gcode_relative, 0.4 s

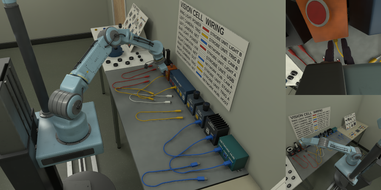R 656 366 57, 29 1 -96, 0 -100 -1, 18. Base. Camera 164 -847 863, 22 76 -61, 96 -29 -1

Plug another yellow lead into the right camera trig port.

G91 G1 X-25.7 Y-28.7 Z6.0 A0.0 B0.2 C-7.9 S18.5
